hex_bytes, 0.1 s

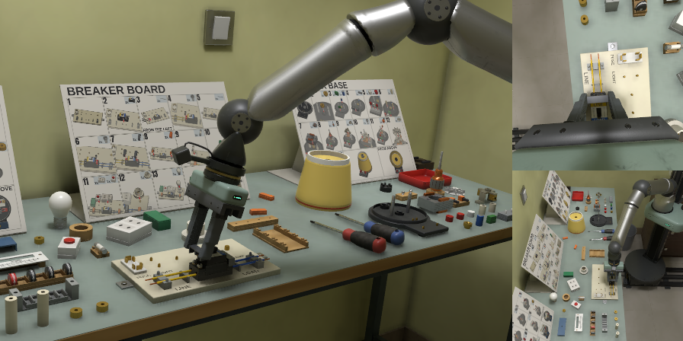R -60 432 1041, -24 96 -17, -59 0 81, 38. Camera 500, 2 27 96, 100 -9 0

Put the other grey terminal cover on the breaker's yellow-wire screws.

7FC7FD810800800800BE4
